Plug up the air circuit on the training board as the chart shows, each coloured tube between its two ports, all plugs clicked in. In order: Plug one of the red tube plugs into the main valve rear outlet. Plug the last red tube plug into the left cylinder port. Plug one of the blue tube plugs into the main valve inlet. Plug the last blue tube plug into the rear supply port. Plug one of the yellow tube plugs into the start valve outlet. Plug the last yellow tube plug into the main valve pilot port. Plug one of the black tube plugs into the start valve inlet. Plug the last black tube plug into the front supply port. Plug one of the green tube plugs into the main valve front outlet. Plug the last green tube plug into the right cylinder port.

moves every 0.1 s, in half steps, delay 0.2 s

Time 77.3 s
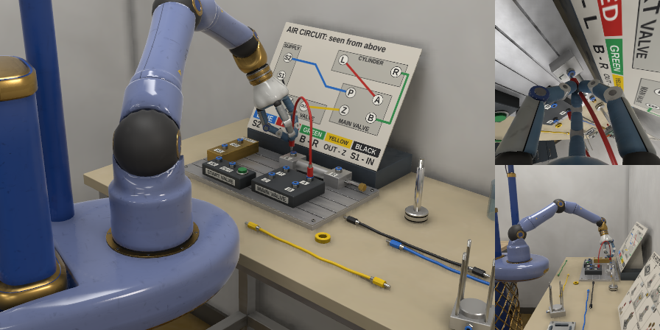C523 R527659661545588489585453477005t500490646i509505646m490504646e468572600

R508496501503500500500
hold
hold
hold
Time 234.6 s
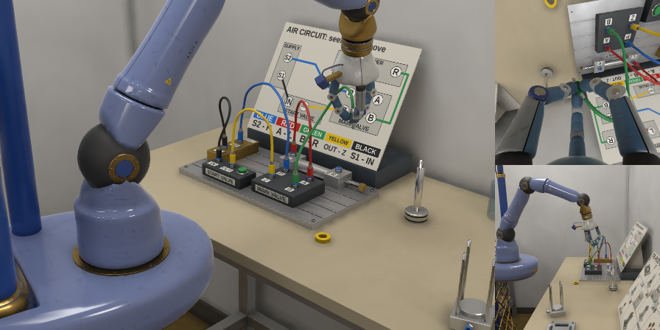C523 R559625604501596528482472594007t500491644i512506646m489506646e499547538

R487586595525474510500
R481590579522476510500t500503499
R482586565520478512500
R483578548518480511500m516496491
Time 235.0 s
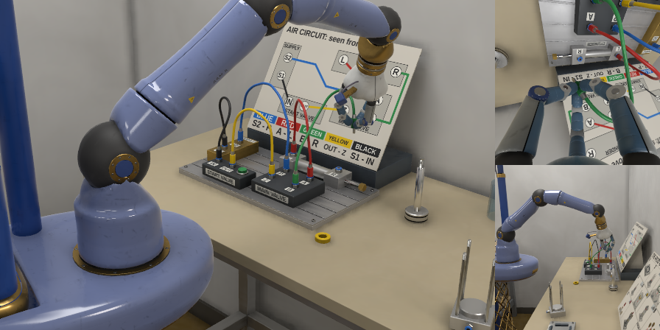C523 R559640625486590541467456584007t500492644i512505646m489506646e512564545

R485568531513484510500
R489554518509488508500
R494540508508490506500m517496491
R498522501
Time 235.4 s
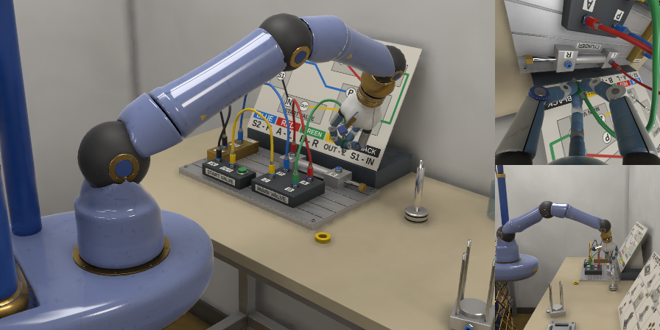C523 R556655634474584548460446574007t500491645i512505646m489506646e519578548

hold
Ri482497490
hold
Rt500502499
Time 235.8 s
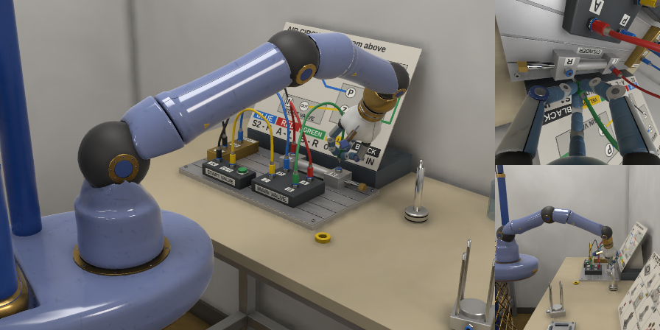C523 R556659634470582549459443571007t500491645i512505646m489506646e520581548

R501504502499500496500
R500508503496500493500i481497490
R498510504494500490500
R498508504494500490500m517497491
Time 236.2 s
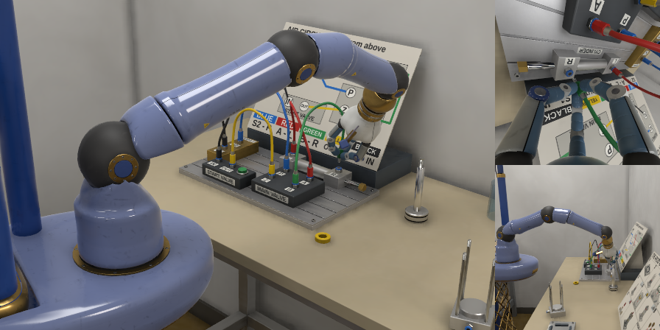C523 R556659635472583548458444571007t500491645i512506646m489506646e520581549

R500504503496500493500
R500502500
hold
hold
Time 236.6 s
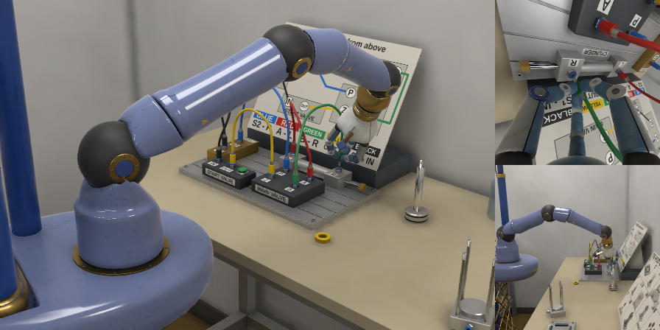C523 R556661635477586546455449573007t500491645i512506646m489506646e518579550

hold
Rt500501499
hold
R497504500
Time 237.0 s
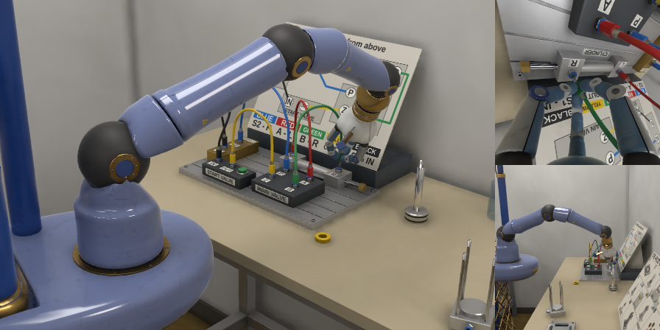C523 R556661635477586546455449573007t500491644i512506646m489506646e518579550

R496508498
R497508500
R497506500t500501500m518497491
R500508500
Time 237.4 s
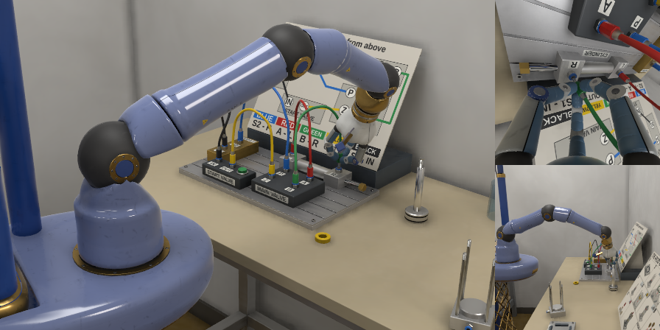C523 R555662635477586546455449573007t500491644i512506645m489506646e518579550

R501508502
hold
hold
Ri481496490
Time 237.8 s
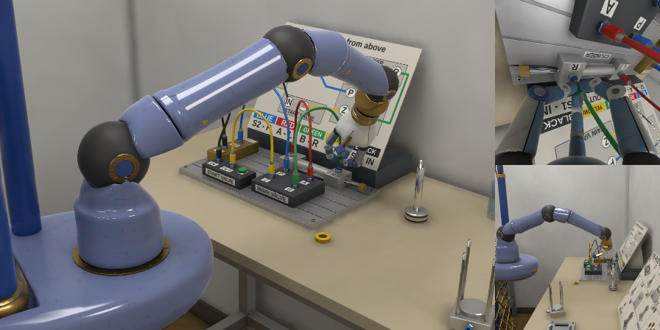C523 R556664635477586546455449573007t500491644i512506645m489506646e518580550

hold
hold
R500504500
R500506500
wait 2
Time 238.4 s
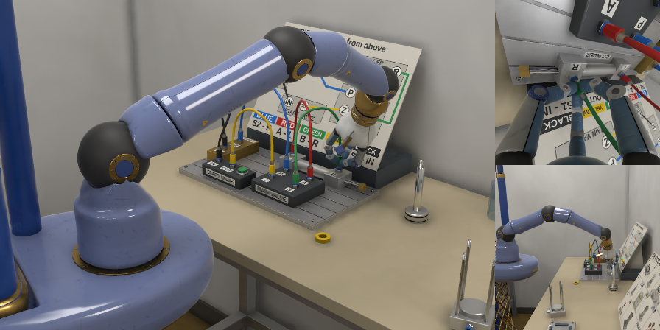C523 R555664635477586546455449573007t500491644i512506645m489506646e519580550

hold
R500508500t500506497i473492483m525493485
R500512500t500508496i472491481m527492483
R500514500i471490480m528492482
R500516500i473492483
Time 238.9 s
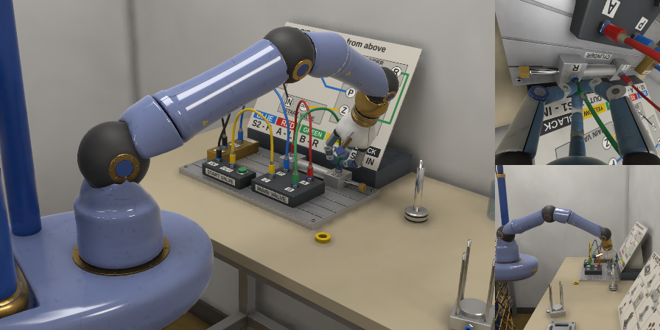C523 R556664635477586546455449573006t500492644i512506645m489506646e519581550

R498518501m526492483
R498520501t500505497
R498518501
hold
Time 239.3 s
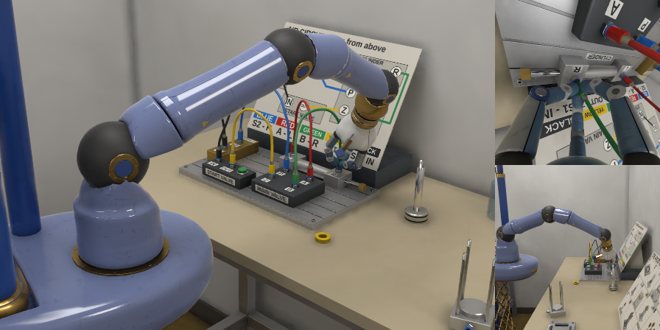C523 R556666635477586546455449573006t500493644i511506645m489506646e519581550

hold
R498504501t500504498i473492482m527492483
R497496503
R497496503
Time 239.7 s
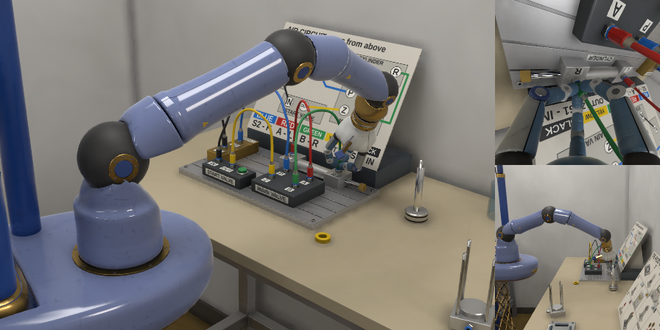C523 R555666635477586546455449573006t500493643i511506645m489506646e519581550

hold
Rm527493483
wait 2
R498496501i472493482
R498492501
hold
Rm528493482
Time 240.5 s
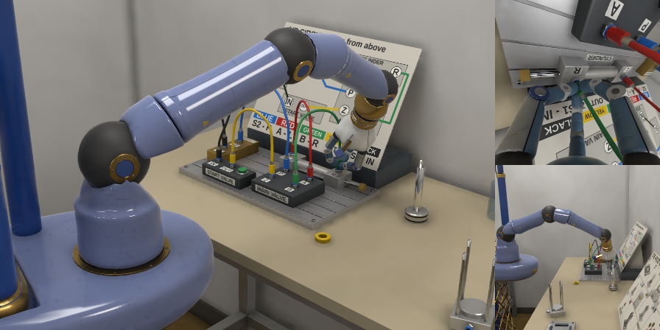C523 R555665635477586545455449573006t500492644i512505645m489505646e519581550

hold
Rt500505498
R499496498m527494483
R499506498
R499518498i471494481
R500518500i472494482
Rt500503499i480492488m519492489
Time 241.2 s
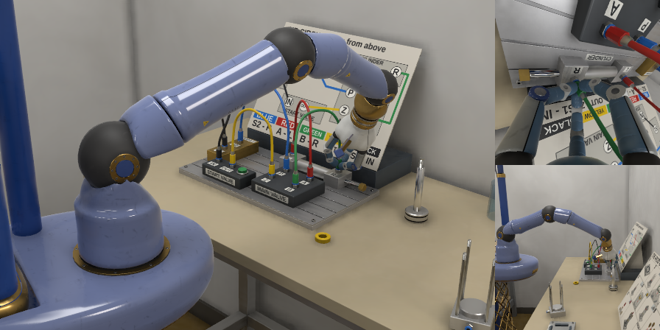C523 R555666635477586546455449573006t500492644i511505645m489505645e519581550

R498510501t500501500i492498497m508498497
R498504501t500499500i500499500m500499500
R498504501t500498500i501500500m499500500
Rt500497500i501501499m499501499
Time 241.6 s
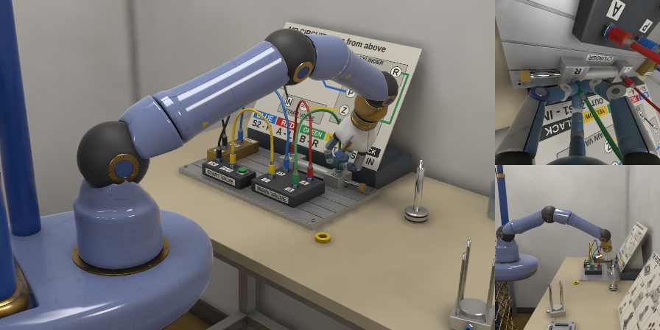C523 R555666635477586546455449573007t500492644i512506645m488506646e519581550

R498504501t500497500i501502499m499501499
Rt500492501i504504500m495504500
Rt500489502i506505501m494505501
Rt500490502m496504501
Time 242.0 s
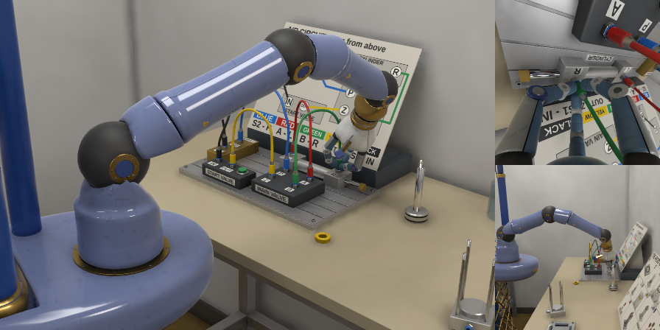C523 R555666635477586546455449573012t500489644i514506645m486506645e519581551

R502498499t500495501i502502501
R503484495
R507466486
R512444474499500498500
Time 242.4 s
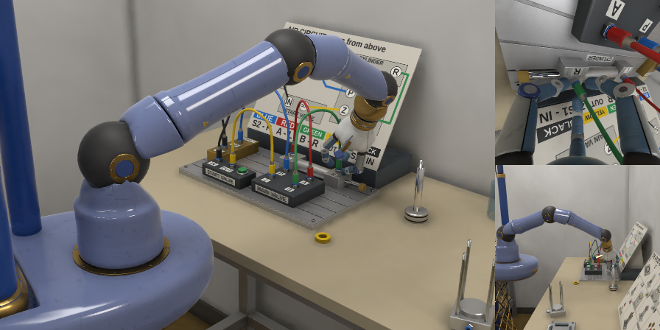C523 R555666635477586546455449573027t500478646i519511646m482511646e519581550

R518428466496500498500
R525416458495500497500
R528414453490498495500
R528420453489498493500
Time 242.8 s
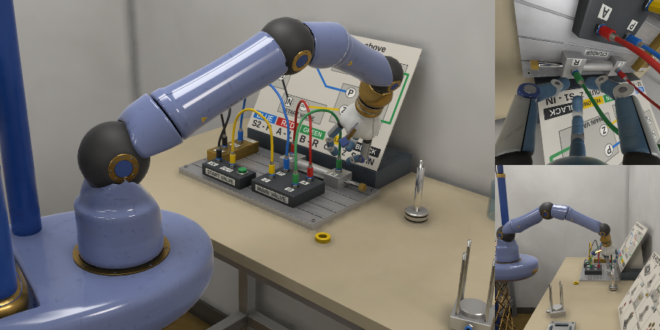C523 R558654630478587544454451574027t500478646i519511646m482511646e517572546

R527428458488500495500
R525440465488500495500
R519450470490500495500
R513462478493500495500
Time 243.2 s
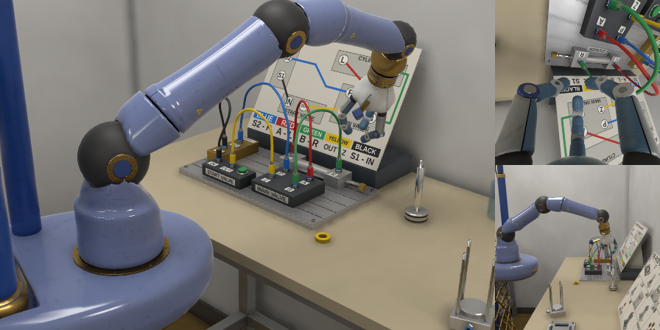C523 R564637620482591538452458577027t500478646i519511646m482511646e514566544

R508472482495500497500
R505486490
hold
hold
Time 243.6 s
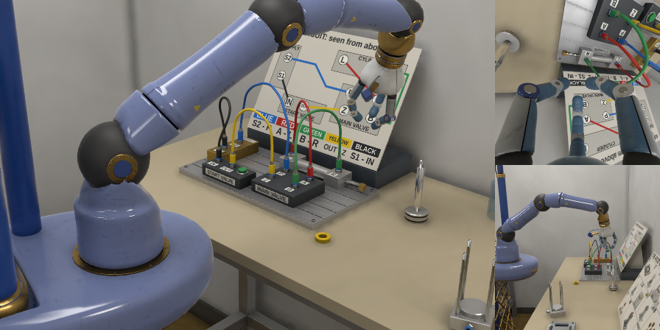C523 R567630616485593534451463579027t500478646i519511646m482511646e513565543

hold
hold
hold
hold
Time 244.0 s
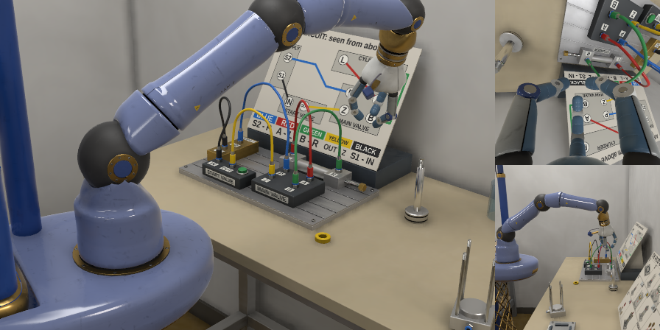C523 R567630615485593533451463579027t500478646i519511646m482511646e513565543

hold
hold
hold
hold
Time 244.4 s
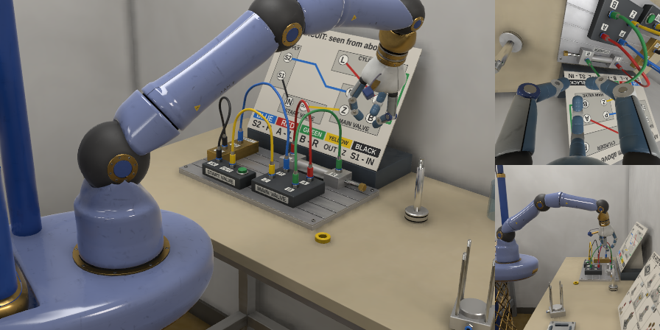C523 R567630615485593533451463579027t500478646i519511646m482511646e513565543

done
